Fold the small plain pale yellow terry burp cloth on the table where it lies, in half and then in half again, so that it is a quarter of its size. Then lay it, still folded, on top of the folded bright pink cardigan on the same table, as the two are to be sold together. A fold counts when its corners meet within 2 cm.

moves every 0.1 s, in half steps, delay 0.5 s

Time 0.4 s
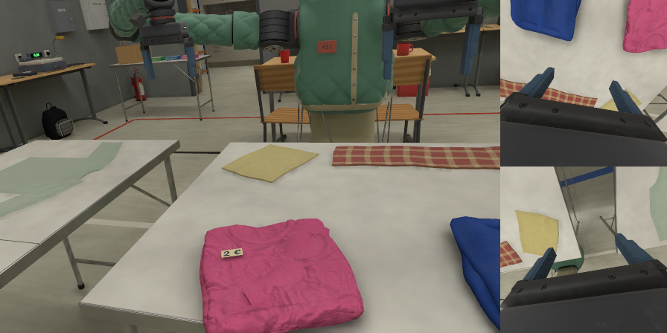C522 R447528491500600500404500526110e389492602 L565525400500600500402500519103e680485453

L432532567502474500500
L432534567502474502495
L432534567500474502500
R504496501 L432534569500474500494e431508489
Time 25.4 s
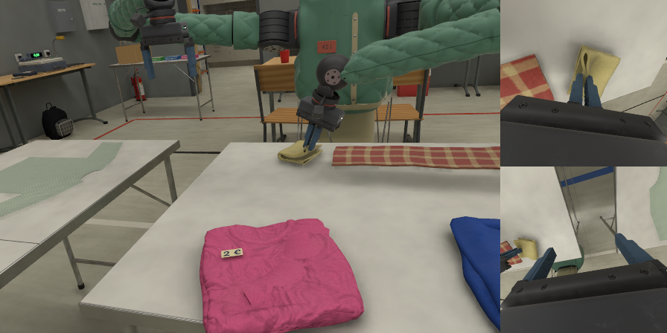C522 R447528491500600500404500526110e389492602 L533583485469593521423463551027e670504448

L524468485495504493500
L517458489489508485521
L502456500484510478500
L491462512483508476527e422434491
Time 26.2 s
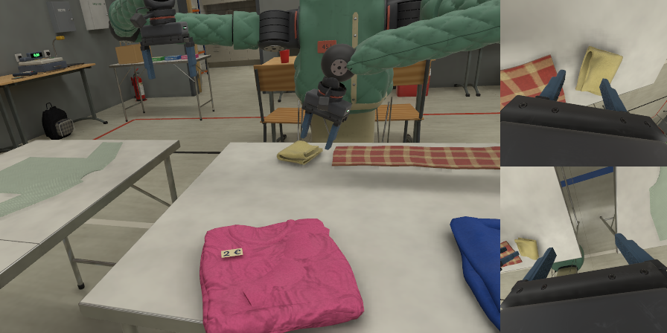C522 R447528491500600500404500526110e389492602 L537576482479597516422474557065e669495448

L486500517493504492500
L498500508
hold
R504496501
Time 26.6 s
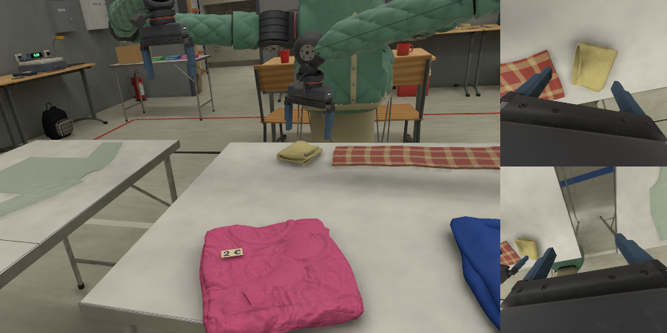C522 R447528491500600500404500526110e389492601 L531573487497600503424495565110e648483447

L502500502500502500500
L500518502
L497540503498504502500
R502496500 L497554503498506502500e477534495
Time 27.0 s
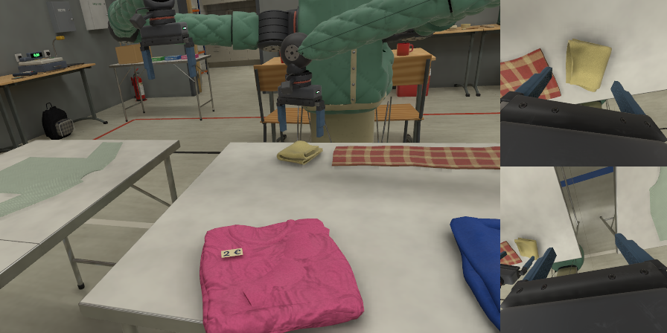C522 R447528491500600500404500526110e389492601 L529573490500600501425500566110e642482447

L497556503500506502500e481536494
L500548502500504500500
R503496503 L502536502
L502522502500502500500
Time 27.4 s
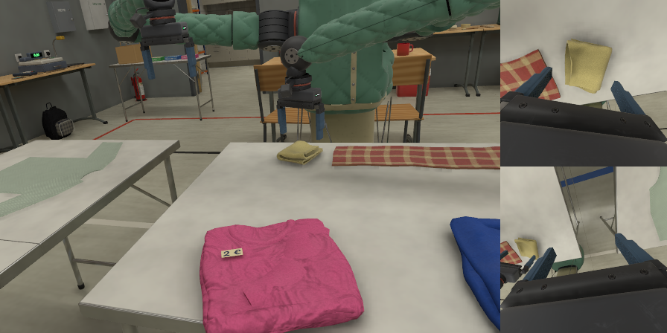C522 R447528491500600500404500526110e389492601 L529578490500600500426500567110e641485446

L502512502
L502504500
hold
L502496500500500502497
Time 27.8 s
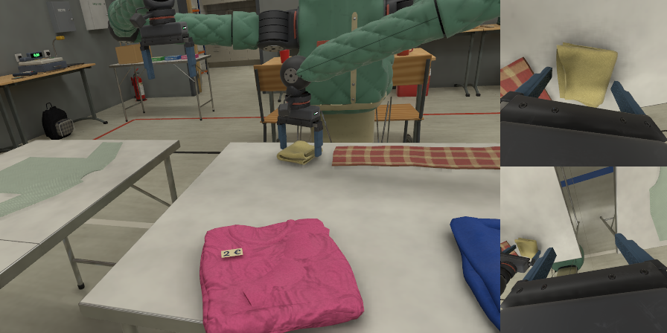C522 R447528491500600500404500526110e389492601 L528589490500600500428500570110e638491446

hold
hold
L502498502
hold
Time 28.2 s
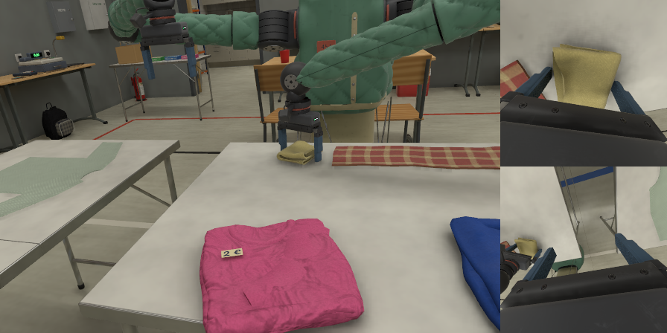C522 R447528491500600500404500526110e389492601 L528591490500600500429500570110e637492445

hold
L502498500500500500497
hold
L502496500500500500497
hold
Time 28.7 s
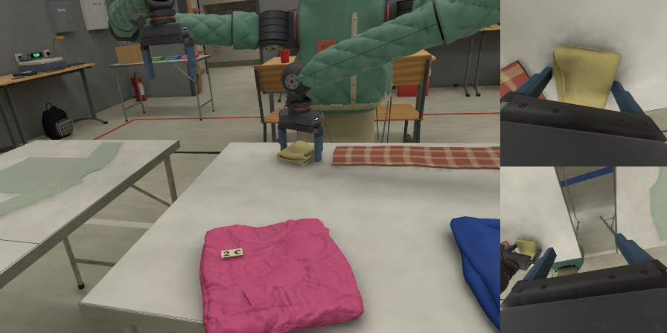C522 R447528491500600500404500526110e389492601 L528591490500600500429500570110e638492445

L502498502500500500497
hold
L502498500500500500497
hold
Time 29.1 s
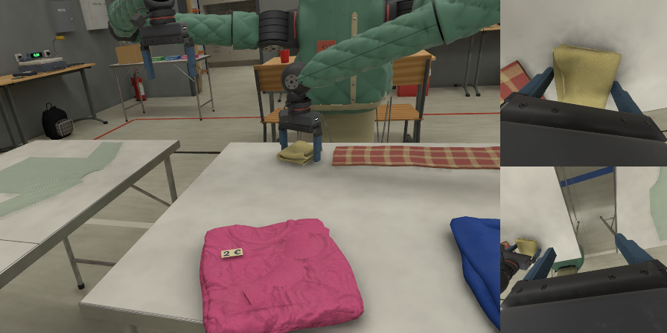C522 R447528491500600500404500526110e389492601 L528591490500600500429500570101e638492445

L502496500498500500497
hold
L502498502500500500497
hold
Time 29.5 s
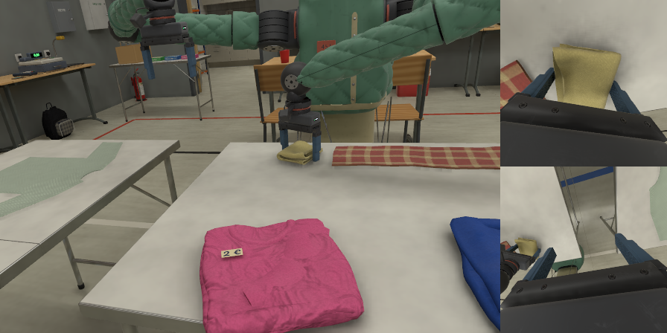C522 R447528491500600500404500526110e389492601 L528591490500600500429500570095e638492445

L502498500500500500497
hold
L502496502500500502497
hold
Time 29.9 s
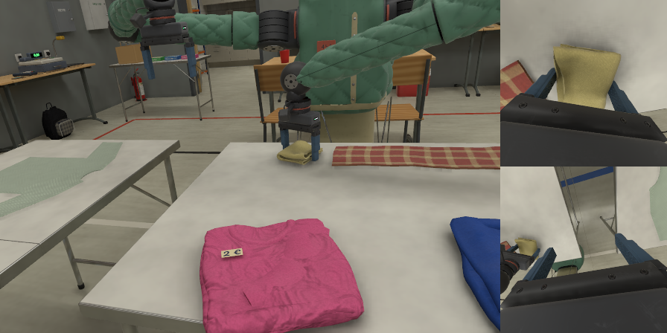C522 R447528491500600500404500526110e389492601 L528591490500600500429501570089e637492445

L504498501500500500497
hold
L502498502500500500497
hold
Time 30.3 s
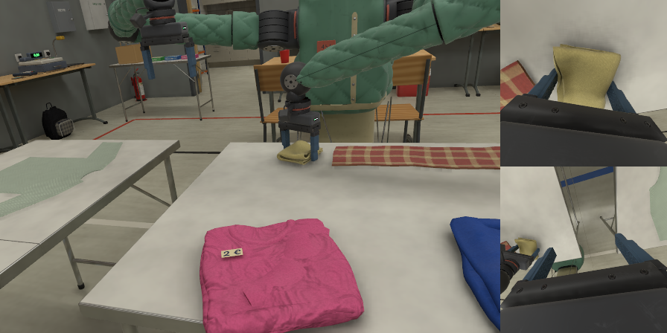C522 R447528491500600500404500526110e389492601 L528591490500600500429500570083e637492445

L502498500500500500497
L502498500
L502496500500500500497
hold
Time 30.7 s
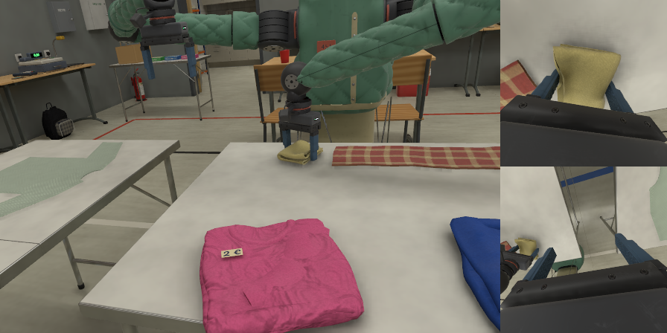C522 R447528491500600500404500526110e389492601 L528591490500600500429500570077e638492445

L502498502500500500497
L502498502
L502498500500500500497
hold
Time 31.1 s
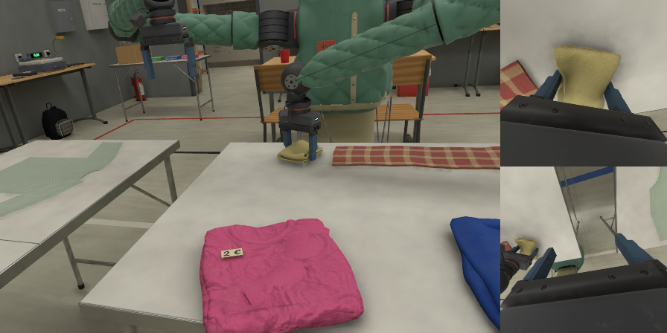C522 R447528491500600500404500526110e389492601 L528591490500600500429500570071e638492445

L502498502500500502497
hold
L502496500500500500497
L502496500
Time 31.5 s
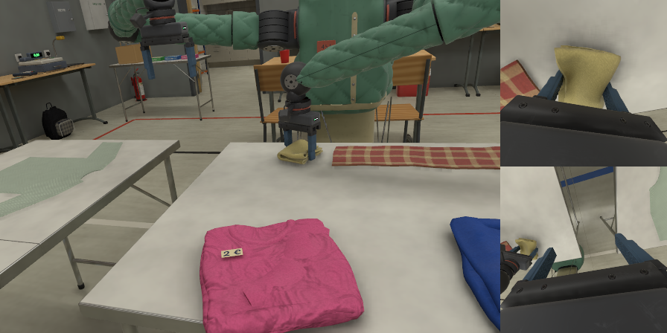C522 R447528491500600500404500526110e389492601 L528591490500600500429500570065e637492445

L502498500500500500497
hold
L502498502500500500497
hold
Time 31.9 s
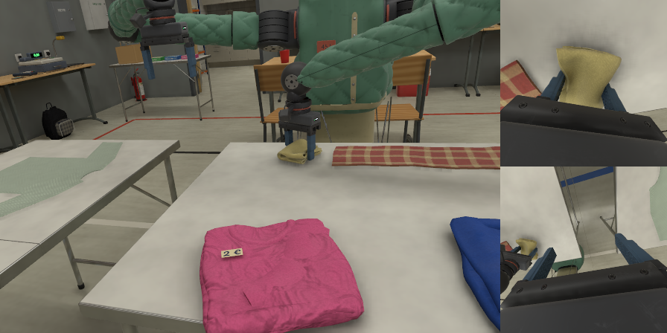C522 R447528491500600500404500526110e389492601 L528591490500600500429500570059e638492445

L502498502500500500497
L502498500
L502496500500500500497
hold
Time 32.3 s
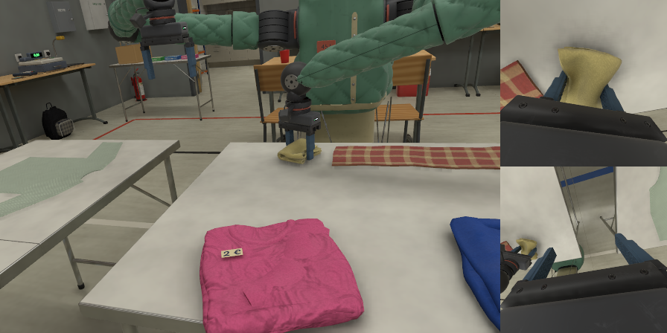C522 R447528491500600500404500526110e389492601 L528591490500600500429500570054e638492445

L502498500498500502497
hold
L502498502500500500497
hold
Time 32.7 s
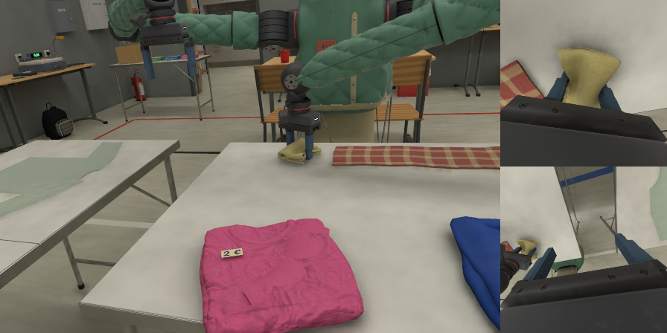C522 R447528491500600500404500526110e389492601 L528591490500600500429500570048e638492445

L502498500500500500497
hold
L502498500500500500497
hold
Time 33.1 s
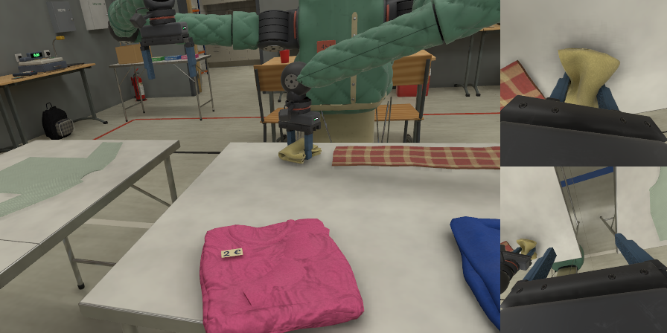C522 R447528491500600500404500526110e389492601 L528591490500600499429500570042e638492445

L502498502500500500497
L502496502
L502482500500500500497
L502466500
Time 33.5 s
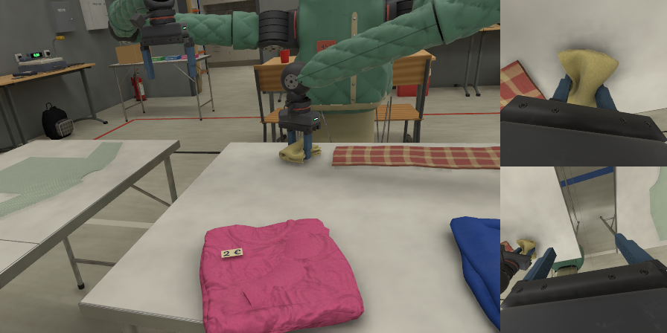C522 R447528491500600500404500526110e389492601 L528591490500600500429500570037e638492445

L502448498500500500497e503472505
L501438494e507466506
L498438483500500500497e511472505
L495446474e507482504
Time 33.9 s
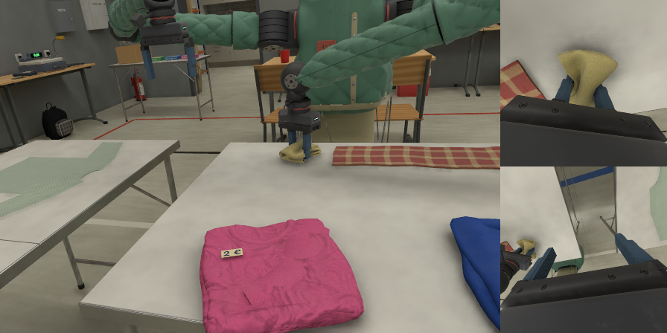C522 R447528491500600500404500526110e389492601 L528590490500600500429500570033e638491445

L498468481500500500497e504492501
hold
L502498502500500500497
L502498502
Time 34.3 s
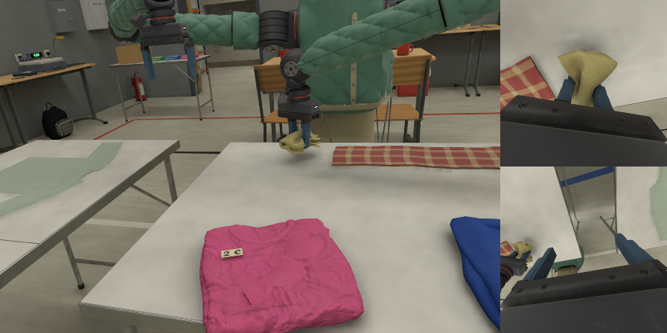C522 R447528491500600500404500526110e389492601 L528579489500600500429500570028e640484447

L502498502500500502497
L503496497
L498494473500496500500
L490490443500494500500
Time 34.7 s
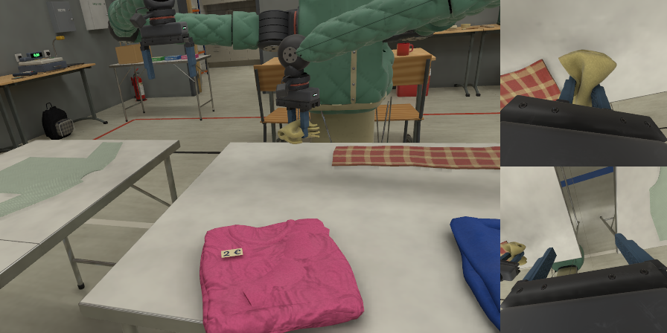C522 R447528491500600500404500526110e389492601 L527574486500600500429500570025e641482447

L483490418500492500500
L481490408500492500500e500508498
L482488404500492500500e494508499
L482488404498492500500e490510498
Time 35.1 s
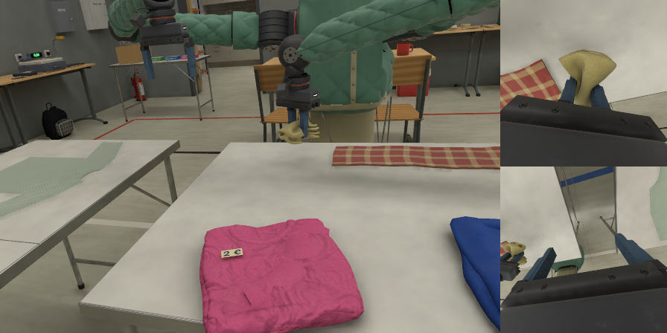C522 R447528491500600500404500526110e389492601 L527574485500600500429500570024e642482447

L481490400498490502500e486514497
L480492404498490502500e482518496
L481492402498490500500e474518496
L481492402500490500500e468516497
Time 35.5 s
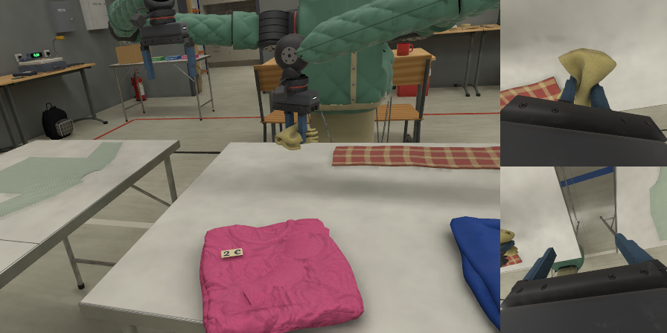C522 R447528491500600500404500526110e389492601 L523572467500600501425500566024e643483447

L483492402500490502500
L483494402498492502497
L481496402498492500500
L481498402498490500500
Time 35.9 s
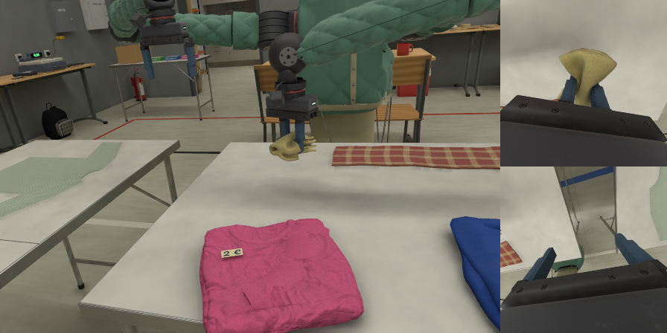C522 R447528491500600500404500526110e389492601 L518571445500600500420500560024e641485446

L481498402498490502500
L480498404498490502500e438526501
L481500402498490500500e428530503
L480500404498490500500e423534506
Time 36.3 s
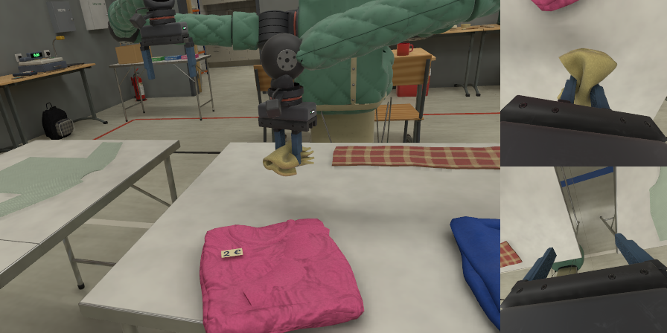C522 R447528491500600500404500526110e389492601 L514570423500600500417500555024e635488446

L481504402498490502500e416538508
L480508404498492502500
L480512404498492502500
L481516408498490500500
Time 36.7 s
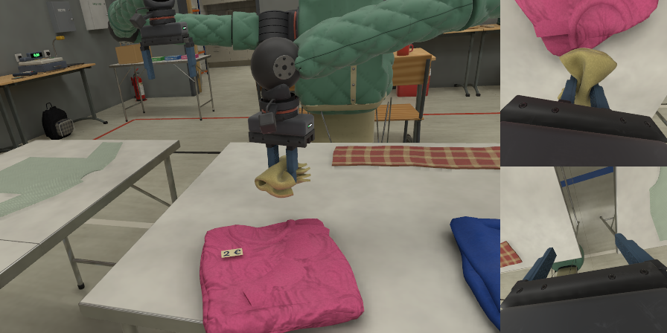C522 R447528491500600500404500526110e389492602 L509570402500600500413500549023e625493446

L488522432498492500500
L493526459498494502500
L500522482
L503514497
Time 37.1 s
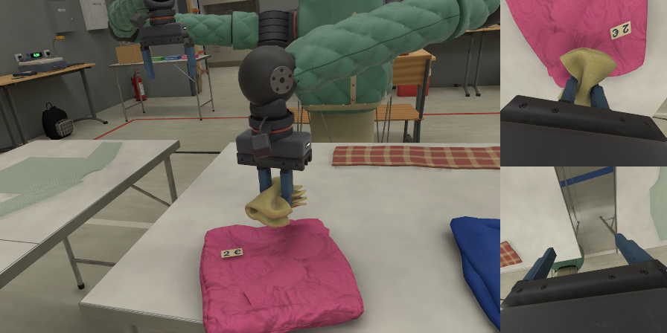C522 R447528491500600500404500526110e389492602 L504572380500600501410500543023e609499448

L501506504
hold
hold
hold
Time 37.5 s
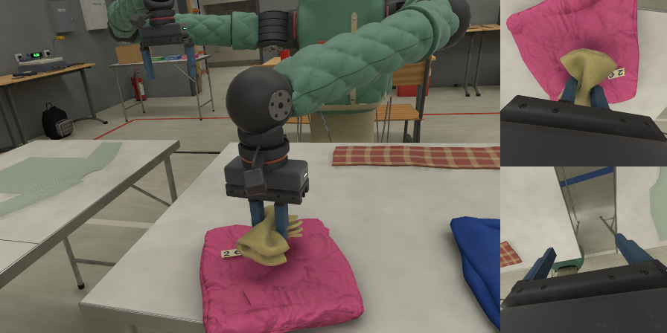C522 R447528491500600500404500526110e389492601 L502578366500600501408500539023e596507452

L503496503500498500540
L503496503500498500540
L503496503500500500540
L503496503500500500540
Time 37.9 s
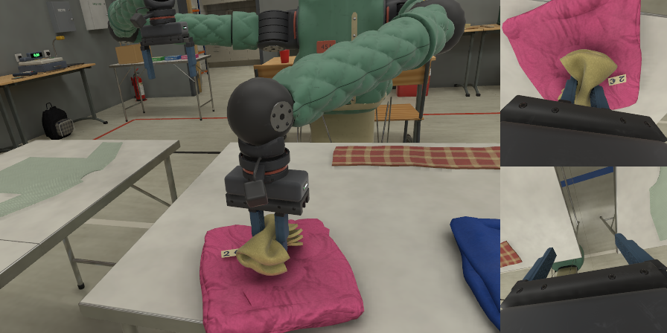C522 R447528491500600500404500526110e389492602 L501580366500600500408500539023e595507452

L503496503500500500540
L503496503500500500540
L503496503500500500540
L503496503498500500537
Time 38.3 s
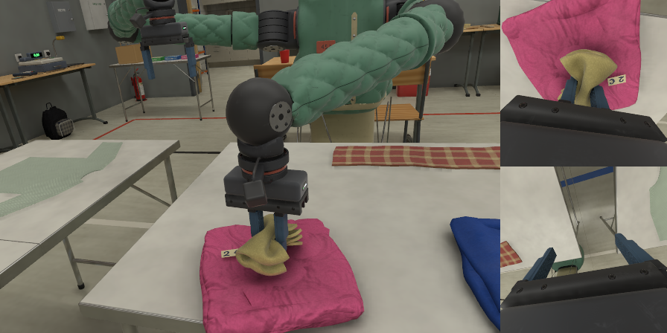C522 R447528491500600500404500526110e389492601 L501580366500600500408500538034e595508452

hold
hold
L503492503
L503474503
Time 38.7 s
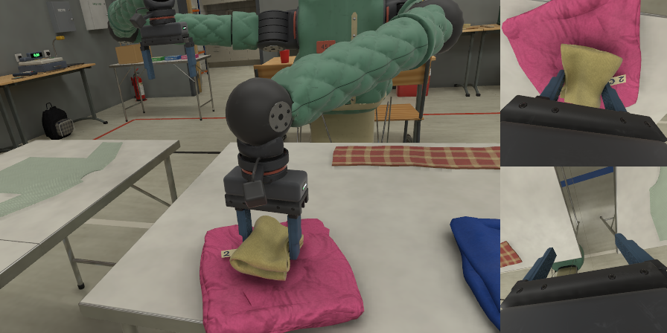C522 R447528491500600500404500526110e389492601 L501580366500600500408500539084e595508452

L503450505
L506432510
L508422518
L514424528
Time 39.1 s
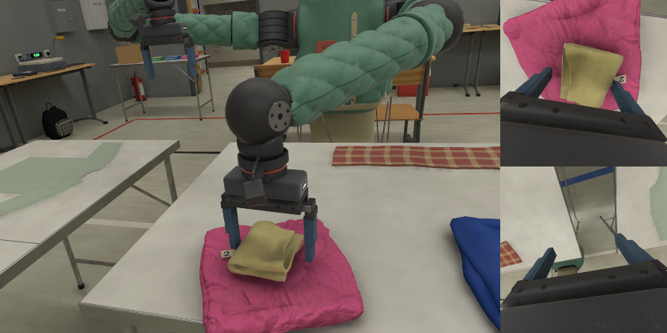C522 R447528491500600500404500526110e389492602 L502580366501600500408501539110e595507452

L518430539
L519444543
L518462539
L511482525
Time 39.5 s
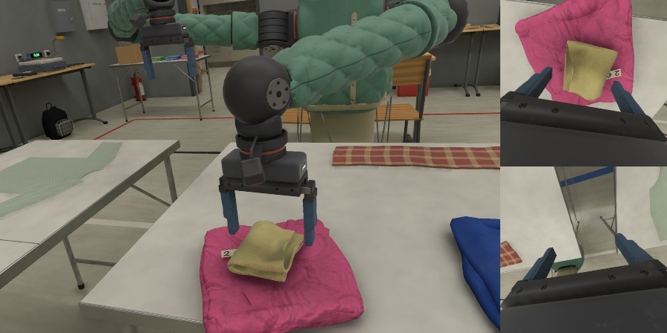C522 R447528491500600500404500526110e389492602 L502569367501600499408501539110e599500451

L504492509
hold
hold
hold
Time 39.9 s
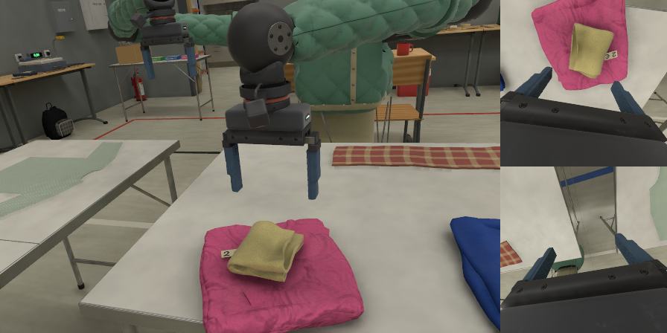C522 R447528491500600500404500526110e389492602 L505556375501600499408501539110e610491449

hold
L506494501
hold
hold
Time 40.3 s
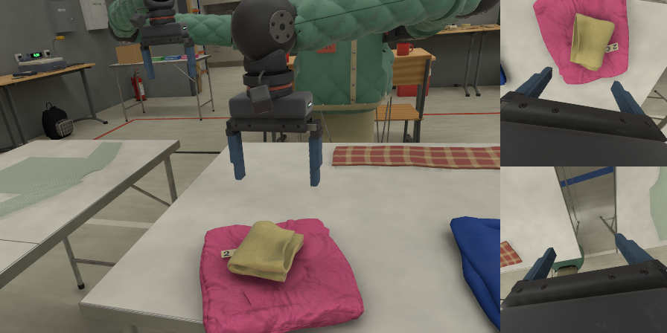C522 R447528491500600500404500526110e389492602 L506555377501600499408501539110e611490449

hold
hold
hold
hold
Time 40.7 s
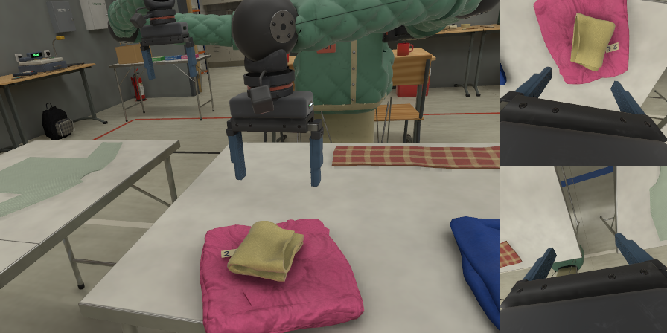C522 R447528491500600500404500526110e389492602 L506554377501600499408501539110e612490449

hold
hold
hold
hold
